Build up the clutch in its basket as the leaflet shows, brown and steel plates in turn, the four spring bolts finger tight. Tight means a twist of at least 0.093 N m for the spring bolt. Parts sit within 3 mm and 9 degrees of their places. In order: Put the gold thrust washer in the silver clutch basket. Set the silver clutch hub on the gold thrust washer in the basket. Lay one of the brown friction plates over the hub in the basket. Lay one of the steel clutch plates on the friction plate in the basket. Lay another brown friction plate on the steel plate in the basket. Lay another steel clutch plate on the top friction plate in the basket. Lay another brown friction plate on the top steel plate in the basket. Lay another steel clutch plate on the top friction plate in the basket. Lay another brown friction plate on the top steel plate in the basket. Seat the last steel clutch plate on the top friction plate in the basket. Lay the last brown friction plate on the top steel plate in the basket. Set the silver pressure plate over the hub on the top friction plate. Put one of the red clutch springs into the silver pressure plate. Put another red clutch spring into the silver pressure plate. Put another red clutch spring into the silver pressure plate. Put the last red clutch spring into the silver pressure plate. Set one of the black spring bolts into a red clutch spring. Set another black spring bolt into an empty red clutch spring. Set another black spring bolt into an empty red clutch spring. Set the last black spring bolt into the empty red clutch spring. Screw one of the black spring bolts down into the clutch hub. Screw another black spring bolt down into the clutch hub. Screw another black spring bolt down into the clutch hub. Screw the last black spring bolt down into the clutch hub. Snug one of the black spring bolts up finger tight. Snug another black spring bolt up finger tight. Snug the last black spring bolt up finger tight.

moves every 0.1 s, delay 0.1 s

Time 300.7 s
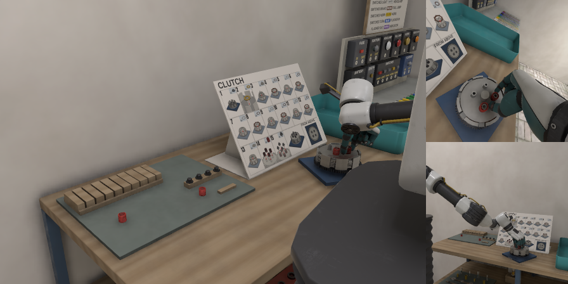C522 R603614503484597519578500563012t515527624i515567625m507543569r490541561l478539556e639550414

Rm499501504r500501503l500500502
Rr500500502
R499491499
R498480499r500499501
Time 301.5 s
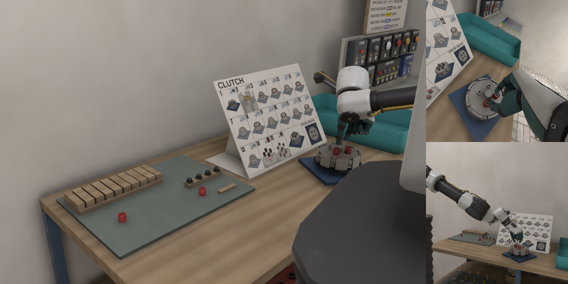C522 R595604501484597518572499569013t515527624i515567625m506543573r490540566l478539559e641543417

R436494481500482498500
R435502479500482499500
R436507478500483499500
R436509478499484499500
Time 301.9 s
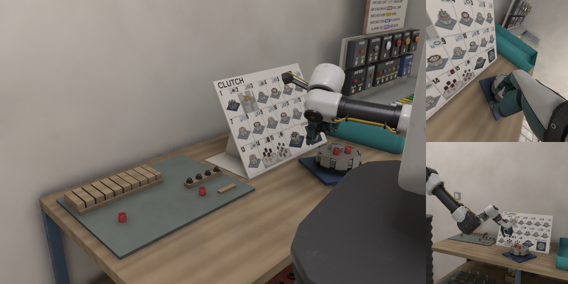C522 R570603494483598514553497585013t515527624i515567625m506543573r490540566l478539559e626564410

R437509479498485498500
R436508478498485496500
R437507478498484495500
R437507478498484495500
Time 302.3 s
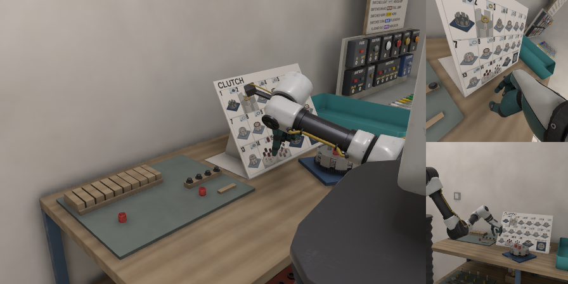C522 R544607485485599508534498594013t515527624i515567625m506543573r490540566l478539559e599578401

R438507478498484495500
R437508477499484495500
R438508477499484494500
R439508477499484494500
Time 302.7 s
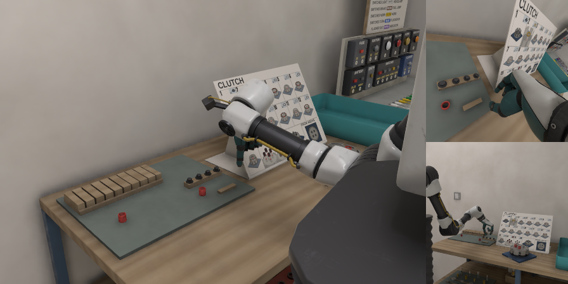C522 R519610477492600502511499599013t515527624i515567625m506543573r490540566l478539559e575581393

R446508480500486494500
R458511484500489495500
R474513489500493497500
R489515494
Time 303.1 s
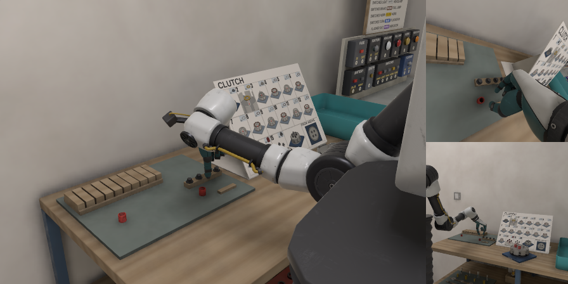C522 R499615470500600500493500600013t515527624i515567625m506543573r490540566l478539559e557576387

R498512498500499501500
R501506499
hold
hold
